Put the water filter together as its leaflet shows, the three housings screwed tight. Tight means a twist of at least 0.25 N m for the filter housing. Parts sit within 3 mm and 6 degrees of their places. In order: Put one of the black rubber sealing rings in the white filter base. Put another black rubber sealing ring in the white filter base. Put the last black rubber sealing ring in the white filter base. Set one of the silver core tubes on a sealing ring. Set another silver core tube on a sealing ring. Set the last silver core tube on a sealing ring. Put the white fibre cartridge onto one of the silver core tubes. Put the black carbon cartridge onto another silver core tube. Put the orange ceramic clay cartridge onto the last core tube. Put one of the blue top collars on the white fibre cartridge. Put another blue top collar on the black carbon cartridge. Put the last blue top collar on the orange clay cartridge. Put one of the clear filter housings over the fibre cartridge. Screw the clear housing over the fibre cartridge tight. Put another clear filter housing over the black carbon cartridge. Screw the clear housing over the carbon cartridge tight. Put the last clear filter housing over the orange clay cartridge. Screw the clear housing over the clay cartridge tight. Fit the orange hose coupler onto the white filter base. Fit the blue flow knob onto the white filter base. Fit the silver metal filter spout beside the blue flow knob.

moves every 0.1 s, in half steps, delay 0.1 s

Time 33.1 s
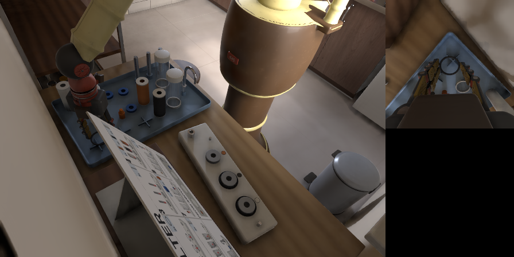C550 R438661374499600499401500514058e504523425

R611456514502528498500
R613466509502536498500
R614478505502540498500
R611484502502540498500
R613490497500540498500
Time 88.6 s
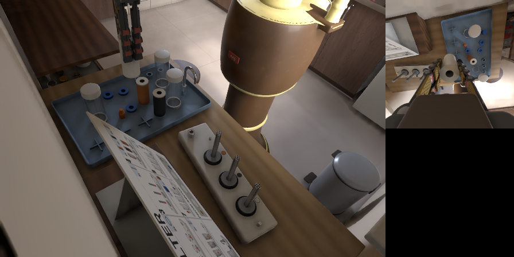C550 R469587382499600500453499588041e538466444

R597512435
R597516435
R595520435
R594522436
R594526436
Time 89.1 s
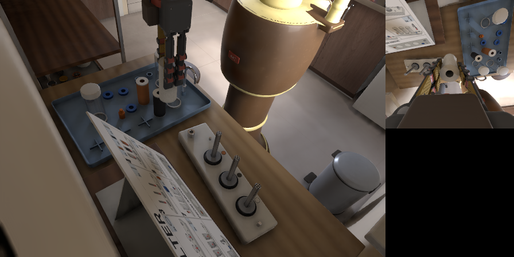C550 R494591365499600500453499588041e547466436

R591528434
R591530432
R589530432
R589532434
R589534434
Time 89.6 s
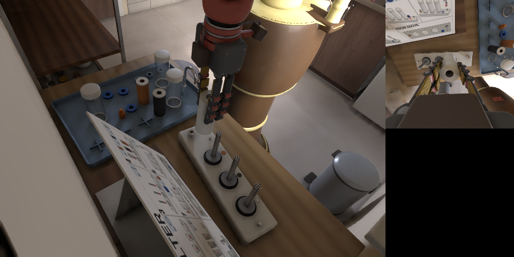C550 R517600347500600501453499588041e555470425

R589536434
R587536432
R583534433
R576532440
R563526450
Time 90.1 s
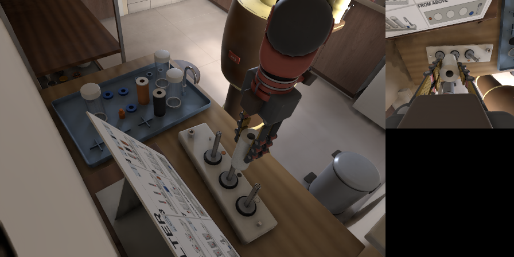C550 R539609329500600501453499588041e564479412

R544516467
R528508482
R511500494
R504498499
R500496502
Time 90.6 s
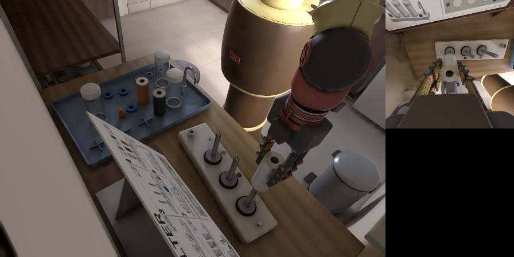C550 R549615320500600500453500588041e568485406

hold
hold
hold
hold
R497494507
hold
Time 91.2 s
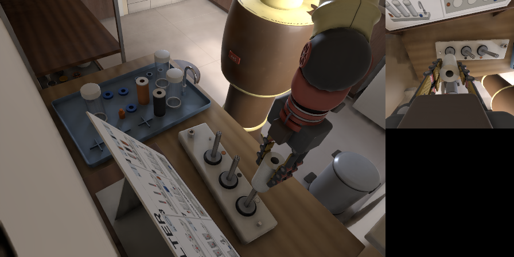C550 R550615320500600500453500588041e568485406

hold
hold
hold
R500500502
R500504502
R500508502
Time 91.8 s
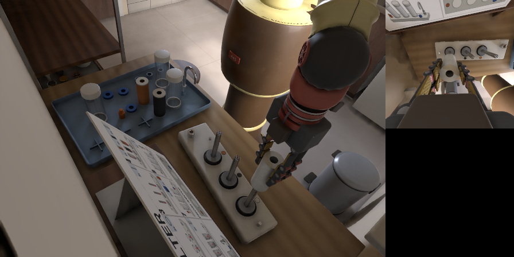C550 R549615320500600500453500588041e568485406

R500510502
R500510502
R501510504
R501512504
R501518504
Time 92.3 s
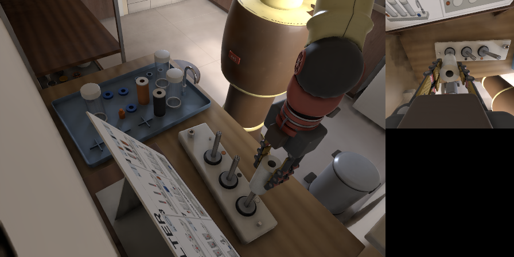C550 R549618320500600500453500588041e568487405

R501530504
R501542504
R500554502
R500560502
R501564504
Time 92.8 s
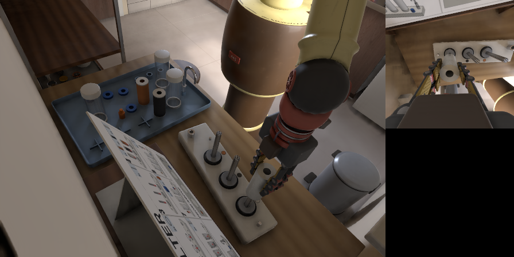C550 R549628320500600500453500588041e567492402

R501560506
R501548504
R501538504
R500526502
R501518504
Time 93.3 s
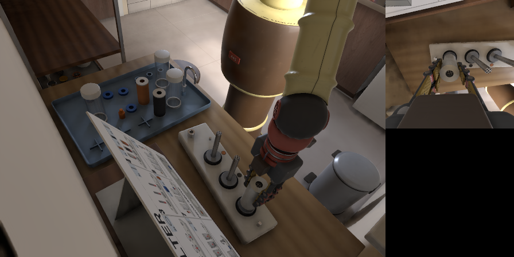C550 R549642320500600500453500588041e566501397

R501508504
R501502504
hold
hold
R501500504500500500514
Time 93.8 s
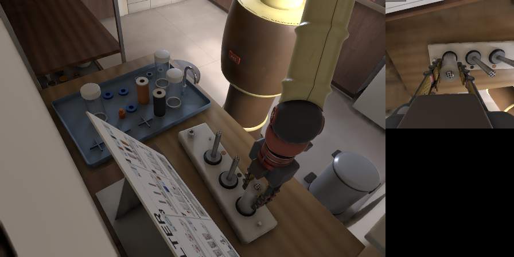C550 R549645320500600500453501588041e566503396

R501500504500500500512
hold
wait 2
R500496502
hold
hold
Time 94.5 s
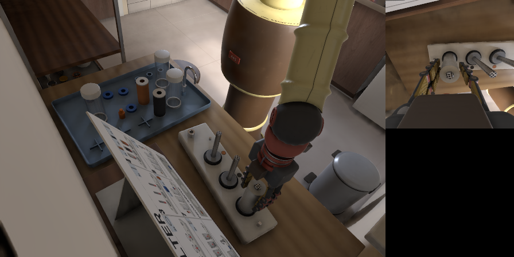C550 R549646320500600500453500588053e566504396

R501488504
R500476502
R500456502
R501436504
R496420511
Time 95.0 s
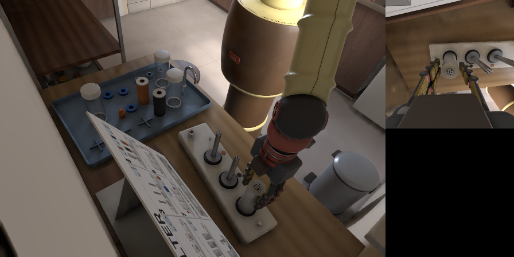C550 R549641320500600499453501588054e566501397

R487410522
R472412541
R457426563
R445450579502500500506
R439470590
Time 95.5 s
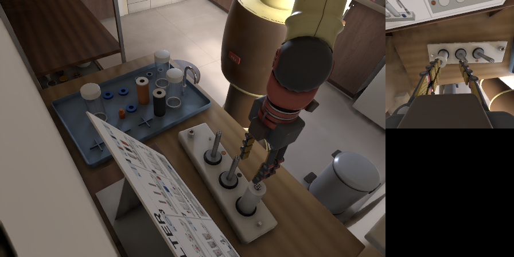C550 R542621330500600499453501588054e565486408

R435486595
R433494595
R434502597
R433504595
R434510597
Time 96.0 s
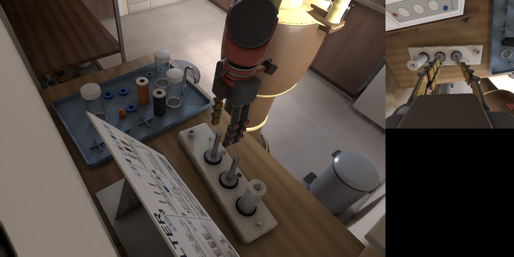C550 R526619353501600499453501588060e557476421

R433514595
R435520595
R435524593
R435526593
R437528594
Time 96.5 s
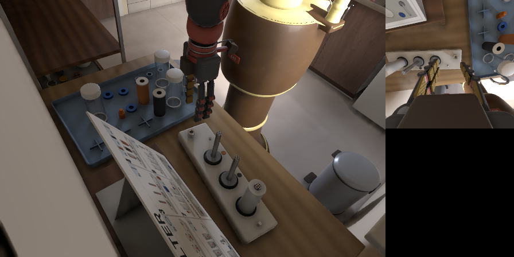C550 R508625376501600499453501588060e548474431

R437530592
R437532590
R437536590
R436538588
R441536582
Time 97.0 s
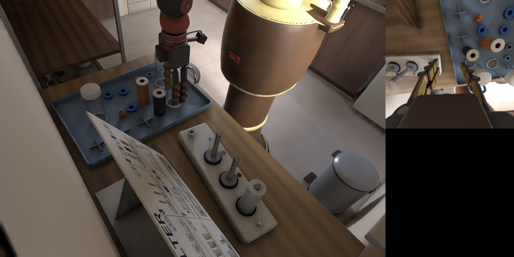C550 R492634399501600500453501588060e536477439

R450532572
R462524554
R475516538
R487506520
R495500509
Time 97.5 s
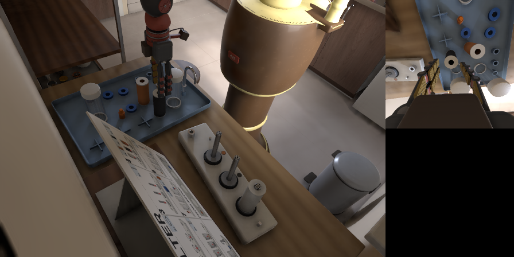C550 R482641413501600500453501588060e526481445

hold
hold
hold
hold
R501516504
R503534504
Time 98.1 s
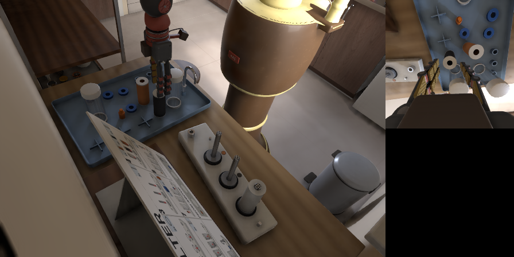C550 R481641413500600500453500588060e526482445

R503548504
R500546500
R500544502
R503540504
R501530504
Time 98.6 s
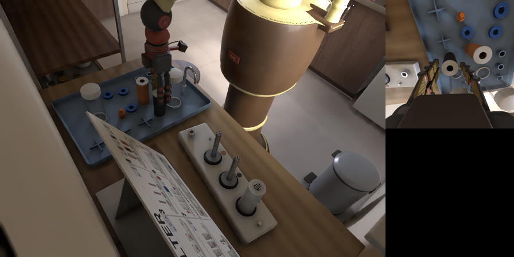C550 R482652413501600501453500588060e521490442

R500518502
R500508502
hold
hold
R501496504498500500475
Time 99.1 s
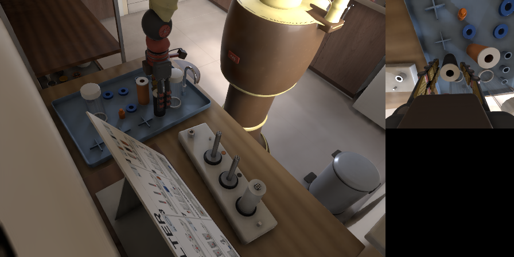C550 R482657413500600500453500588060e519494440

hold
hold
hold
hold
hold
